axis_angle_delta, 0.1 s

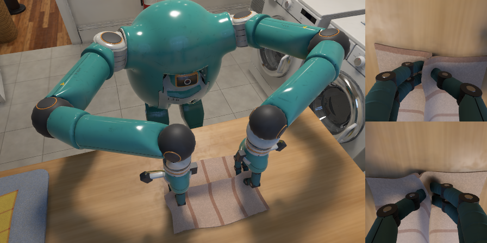R 542 -136 20, -1 -1 -100, -100 3 1, 3, tips 0 -8 147, 12 12 147, -12 13 146. L 543 56 21, -1 0 -100, 100 -1 -1, 7, tips 0 15 146, 12 -9 148, -12 -9 148. Camera 809 -200 647, -61 18 -77, 27 96 0

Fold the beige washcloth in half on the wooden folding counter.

right position: 0.0 -0.1 -0.3; rotation: -0.61 0.79 0.04 0.1; gripper: 0.0; thumb: 0.0 1.7 -0.8; index: 0.0 -1.2 -0.5; middle: 0.0 -1.1 -0.4
left position: 0.1 0.1 -0.3; rotation: 0.91 0.19 0.38 0.1; gripper: 0.0; thumb: 0.0 -1.4 -0.6; index: 0.0 1.2 -0.5; middle: 0.0 1.0 -0.6
